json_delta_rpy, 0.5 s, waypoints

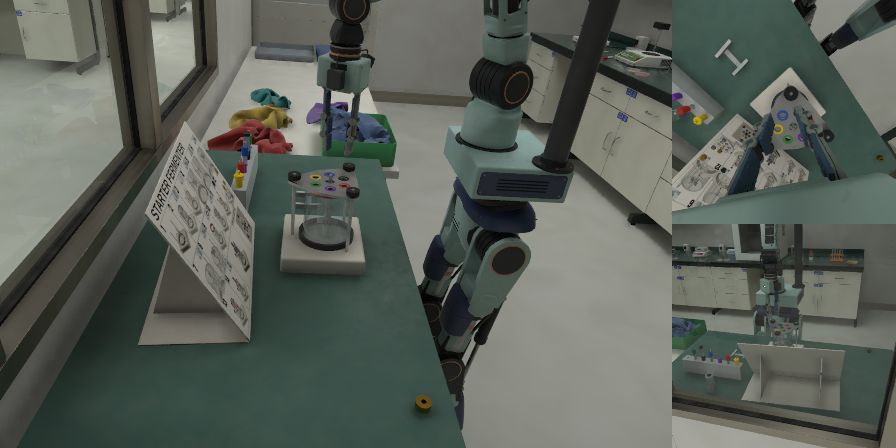R 403 109 252, 0 0 -100, -90 43 0, 38. Base. Camera 478 1139 642, -7 -86 -50, -100 4 8

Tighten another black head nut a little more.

{"arm": {"position": {"x": 57.3, "y": 29.6, "z": 2.8}, "rotation": {"roll": 0.0, "pitch": 0.2, "yaw": 32.0}}}
